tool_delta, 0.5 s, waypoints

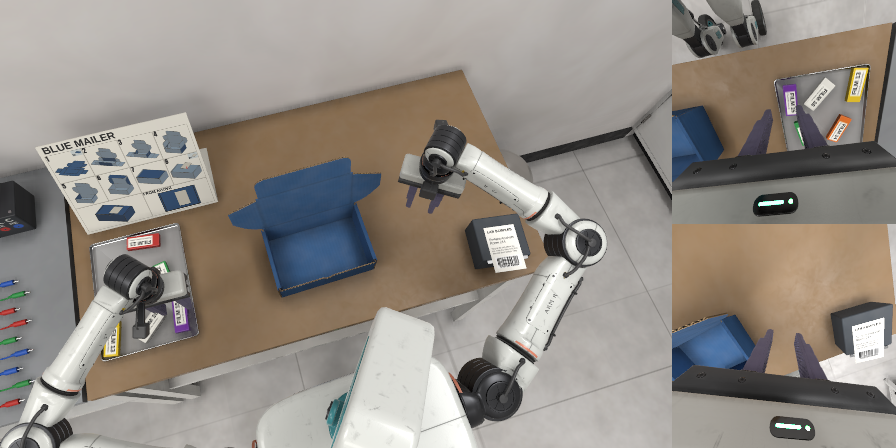R 204 1019 451, 0 100 0, 96 0 -29, 40. L -348 1067 223, 1 100 1, -97 1 -26, 44. Base. Camera 1181, 1 93 37, 100 -1 0

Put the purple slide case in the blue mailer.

R500500500500500500500 L503514554499501504504 B500500500
